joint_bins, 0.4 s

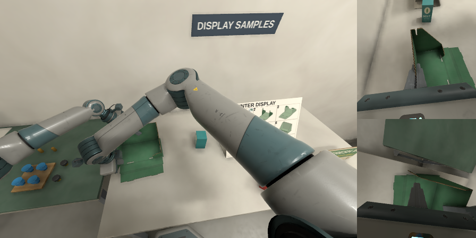R joints 90 -14 -114 95 68 -74 24, 497 199 79, 34 1 -94, 94 4 34, 0. L joints 66 39 -77 89 96 -61 -47, 654 111 94, 3 -57 -82, -100 -4 0, 2. Torso joints 805. Base. Head -11 45. Camera 137 -14 683, 69 -14 -71, -20 -98 0

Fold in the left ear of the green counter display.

99 115 131 96 110 121 115 0 128 127 128 127 128 128 128 0 128 128 128 128 128 128
